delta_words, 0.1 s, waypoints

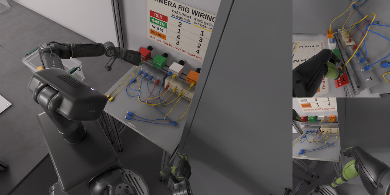R 100 950 313, -44 78 44, 71 0 70, 96, tips 15 -12 123, 21 106 124, 4 106 125, -13 107 122, -28 104 102. L -54 907 917, 34 72 60, -87 0 49, 1, tips 11 -35 124, 16 -57 126, 6 -45 63, -10 -43 56, -22 -41 51. Base. Camera 1085, -1 81 58, 100 1 0

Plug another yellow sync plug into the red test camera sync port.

R right 0 tipright 1 L right 0 cw 1 close 1t503487496i502512496m500500500r500500500l500500500 B500501500
